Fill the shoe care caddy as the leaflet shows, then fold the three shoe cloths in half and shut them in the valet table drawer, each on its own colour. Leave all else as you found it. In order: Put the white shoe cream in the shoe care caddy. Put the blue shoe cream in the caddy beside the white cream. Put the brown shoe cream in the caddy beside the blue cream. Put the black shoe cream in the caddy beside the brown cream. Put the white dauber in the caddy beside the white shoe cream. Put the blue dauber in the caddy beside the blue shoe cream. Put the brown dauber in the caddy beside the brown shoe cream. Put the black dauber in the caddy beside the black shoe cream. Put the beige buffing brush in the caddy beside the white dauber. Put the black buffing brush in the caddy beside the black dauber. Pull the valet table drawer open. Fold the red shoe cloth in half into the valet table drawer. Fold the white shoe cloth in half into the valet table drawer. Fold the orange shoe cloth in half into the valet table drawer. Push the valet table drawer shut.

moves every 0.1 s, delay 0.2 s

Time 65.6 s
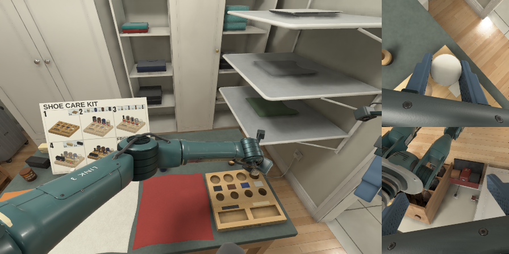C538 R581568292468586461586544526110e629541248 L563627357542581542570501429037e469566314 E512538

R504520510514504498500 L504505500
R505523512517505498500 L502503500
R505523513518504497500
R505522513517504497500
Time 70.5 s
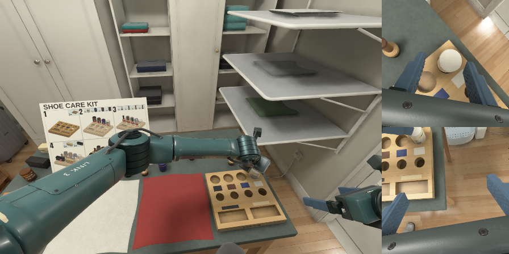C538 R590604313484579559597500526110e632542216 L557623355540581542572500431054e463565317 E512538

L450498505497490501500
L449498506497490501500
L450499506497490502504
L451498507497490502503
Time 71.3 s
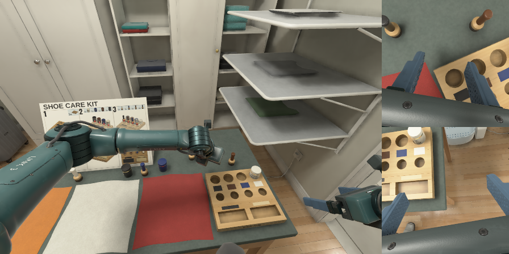C538 R590604313484579559597500526110e633542216 L514619359523586545590499456057e430562319 E512538

L450499505497490502500
L450500504497490502503
L450502504498491502500
L451506502498493501500
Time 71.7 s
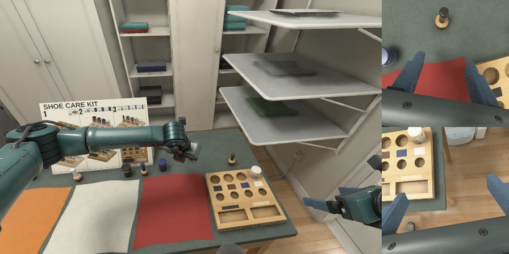C538 R590604313484579559597500526110e633542216 L492618361514589544595500470057e415559316 E512538

L457511501
L463513501
L472512501
L481508501
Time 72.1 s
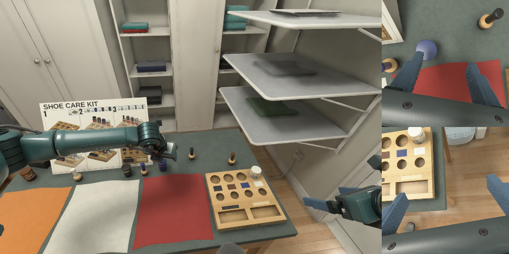C538 R590604313484579559597500526110e633542216 L472622362510590543598500478060e401557309 E512538

L490504500
hold
hold
hold
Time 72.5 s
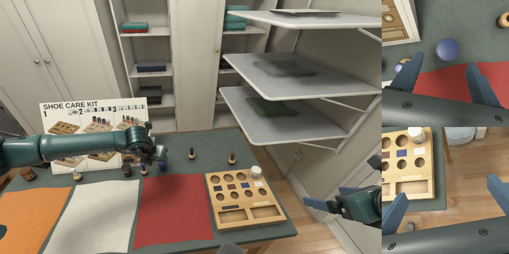C538 R590604313484579559597500526110e633542216 L465625362510590543597500478060e395557304 E512538

L502507504500499500503
L503516508500499500496
L504523511
L505525513
L505523511
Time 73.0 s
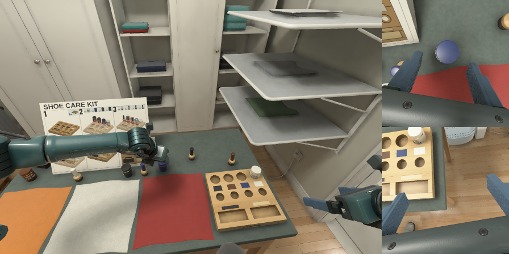C538 R590604313484579559597500526110e633542216 L466628364509590543598500478061e397559305 E512538

L503517508
L501509504
hold
L500500500500500500503
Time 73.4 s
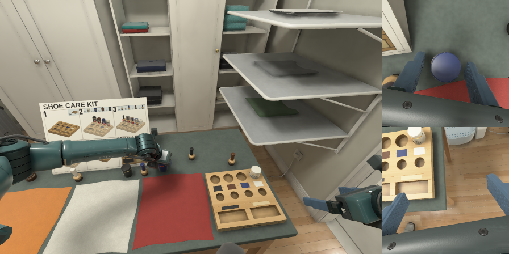C538 R590604313484579559597500526110e633542216 L467638369509590543598500479056e402563307 E512538

hold
L500500500500500500495
hold
hold
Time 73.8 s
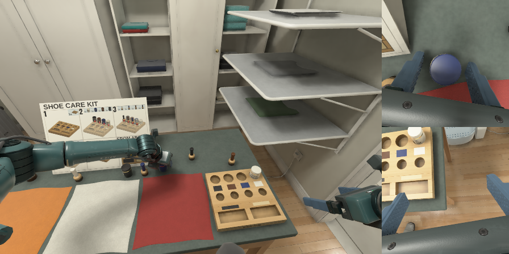C538 R590604313484579559597500526110e633542216 L468638369509590543598500478059e402564307 E512538

hold
L500500500500500500494
hold
L500500500500500500494
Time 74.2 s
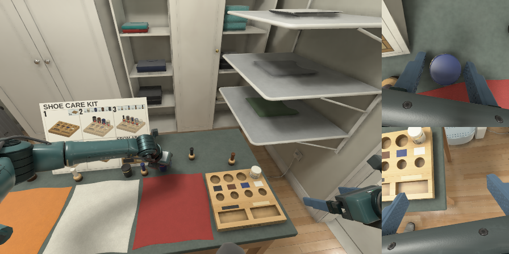C538 R590604313484579559597500526110e633542216 L468638369509590543598500478054e402564307 E512538

hold
L500500500500500500494
hold
L500500500500500500494
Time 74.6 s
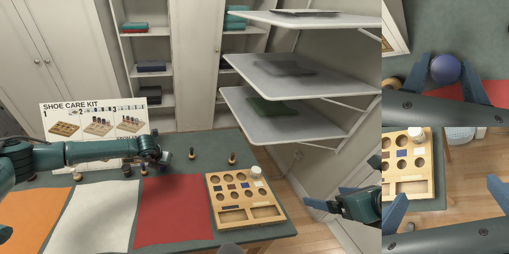C538 R590604313484579559597500526110e633542216 L468638369509590543598500478042e402564307 E512538

hold
L500500500500500500494
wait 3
L500491500
L500481500
L500469500
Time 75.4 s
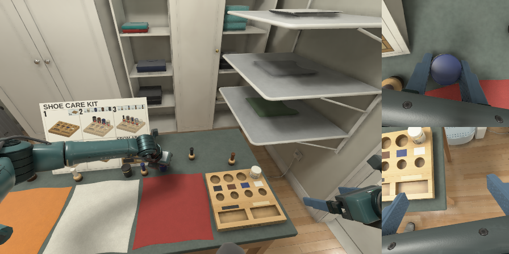C538 R590604313484579559597500526110e633542216 L468638369509590543598500478037e402564307 E512538

L504463499500501500500
L516465496500503501500
L531473494500506501500
L542484493500508500500
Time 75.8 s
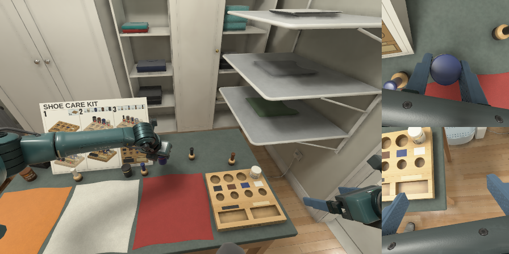C538 R590604313484579559597500526110e633542216 L469624369510590543597500477037e400559308 E512538

L547494493500509500500
L549499493500510500500
L549500492500510500500
L549500491500510499500
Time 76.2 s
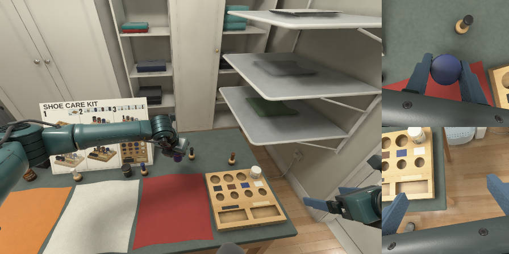C538 R590604313484579559597500526110e633542216 L488619365514590541594501465037e409558313 E512538

L549500491500509499500
L548501491500509500500
L547502491500510500500
L548501491500510500500
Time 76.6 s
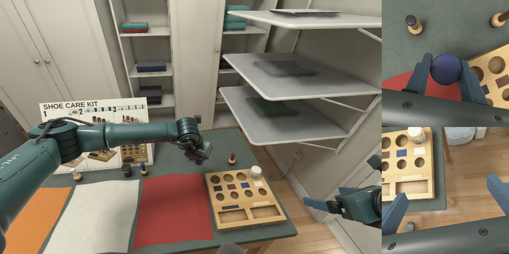C538 R590604313484579559597500526110e633542216 L509619362521590538588500452037e424559319 E512538

L548500491500509500500
L550500490500509499500
L549501490501509499500
L544503491501509500500
